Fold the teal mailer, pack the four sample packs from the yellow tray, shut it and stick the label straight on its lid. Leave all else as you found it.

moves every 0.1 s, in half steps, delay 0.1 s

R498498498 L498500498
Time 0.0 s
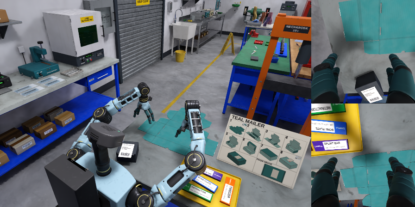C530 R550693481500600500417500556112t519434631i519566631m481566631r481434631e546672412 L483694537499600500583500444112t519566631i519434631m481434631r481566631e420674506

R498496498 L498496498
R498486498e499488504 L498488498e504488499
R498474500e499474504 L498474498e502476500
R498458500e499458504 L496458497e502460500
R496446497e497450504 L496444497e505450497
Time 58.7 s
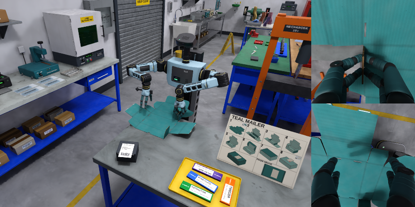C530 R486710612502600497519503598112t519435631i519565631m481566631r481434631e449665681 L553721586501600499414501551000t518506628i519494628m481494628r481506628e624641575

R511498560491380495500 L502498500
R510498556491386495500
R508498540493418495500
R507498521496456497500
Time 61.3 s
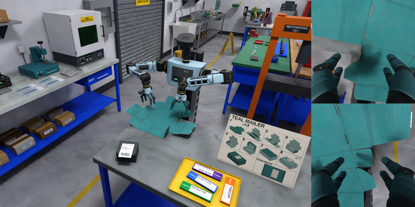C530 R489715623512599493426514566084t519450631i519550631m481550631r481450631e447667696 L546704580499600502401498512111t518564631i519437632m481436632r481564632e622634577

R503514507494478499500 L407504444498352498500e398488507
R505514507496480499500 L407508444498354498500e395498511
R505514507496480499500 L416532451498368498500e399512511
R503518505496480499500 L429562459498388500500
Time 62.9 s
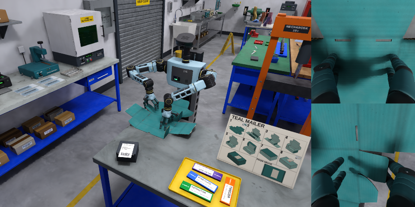C530 R498725619514599491416517551087t519450631i519552631m481553631r481449631e449673688 L526730567500600501448500414112t518566631i519433631m481434631r481567631e595645577

R569448460492500485500i500497500m500496500 Lt500499501m500501500
R575458457489498480500
R578482453485498476500i500499500m500497500
R576508453483500475500e515520466
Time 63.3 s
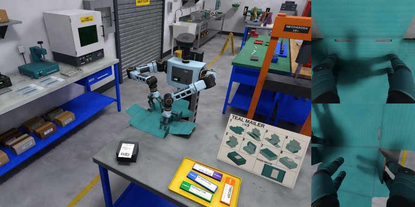C530 R510718612524596486418528549085t519449631i519551631m481550631r481449631e451673680 L526730567500600500448500414112t519566631i519433631m481434631r481567631e595644577

R564536461489500482500 Lr500498501
R551554471494500489500 Li500502501
R531546484
R515522494
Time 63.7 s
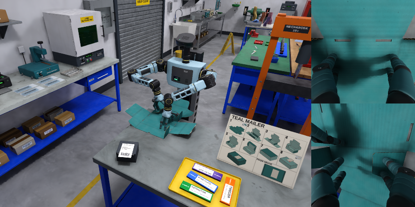C530 R520724606532593482420536548085t519449631i519551631m481549631r481449631e453678675 L526730567500600500448500414112t519566631i519433631m481433631r481566631e595644577

R504474501500502502500m500501500
R495432503503500507500
R476398515508500515500
R452390521513500522500m500501500 Lm500502501
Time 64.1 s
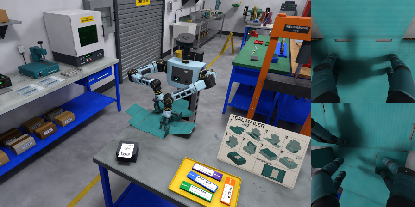C530 R519716607529594483419533549085t519449631i519550631m481550631r481449631e453674673 L526730567500600500448500414112t519566631i519433631m481433631r481566631e595644577

R419418498509500524500 Li500503502r500498501
R392452464501500518500
R376480435496500516500 Lt500498500
R372492422492502513500
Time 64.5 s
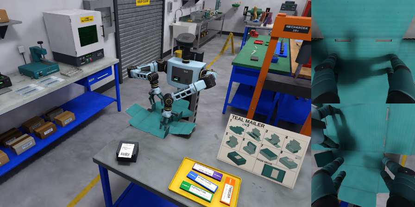C530 R503706603518597485416523549085t519449631i519550631m481550631r481449631e452667674 L526730567500600500448500414112t519566631i519434631m481434631r481566631e595645577

R373496418490502515500
R373498416488502514500 Li500503501
R371500414488500514500 Lr500497501
R371504414488500514500
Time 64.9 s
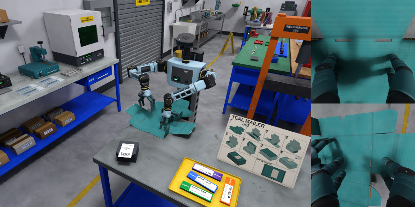C530 R485705590512597480415521549085t519449631i519550631m481550631r481449631e453667672 L526730567500600501448500415112t519566631i519433631m481434631r481566631e595644577

R371504416487500516500
R378504421487502516500
R413502447 Li500504501
R452500471 Lm500503501
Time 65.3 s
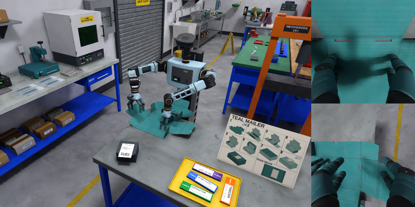C530 R463706575505597474414517548085t519449631i519550631m481550631r481449631e456665665 L526730567500600501448500414112t519566631i519433631m481433631r481566631e595644577

hold
Li500504501
R500500500498500502500 Lt501499501
hold
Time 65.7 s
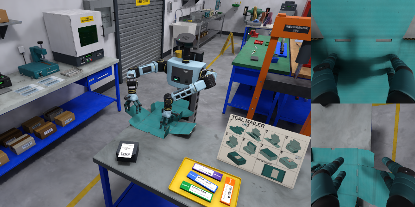C530 R461706574504596473414517548085t519449631i519550631m481550631r481449631e457665664 L526730567500600501448500414112t519566631i519434631m481434631r481566631e595644577

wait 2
R500500500 Lt500498501
R500504500
R500522502
R500546502
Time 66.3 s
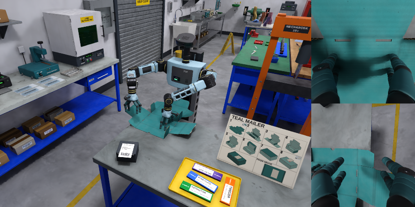C530 R460706574503596472414517547085t519449631i519550631m481550631r481449631e456666665 L526730568500600500448500415112t519566631i519434631m481434631r481566631e595644577

R498562502
R500572502500498500500 Lt499498501m500502502
R500578502
R502580502 Li500504502
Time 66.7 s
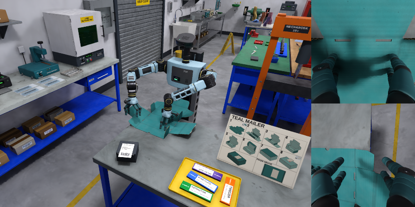C530 R460715574503596473413517547085t519449631i519550631m481550631r481449631e456669666 L526730568500600500448500415112t519566631i519434631m481434631r481566631e595644577

R502568502 Lm500503501r500497501
R504548501
R513528496 Lt500498500
R522512489
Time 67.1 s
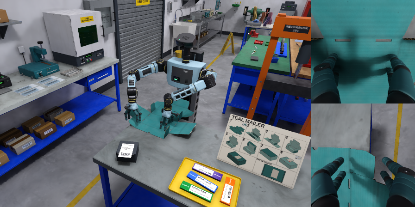C530 R460727574504596473413517547085t519449631i519550631m481550631r481449631e457674666 L526730567500600501448500414112t518566631i519434631m481434632r481566631e595644577

R531504482 Li500503501
R537496479 Lm500503500
R540482478
R542464476
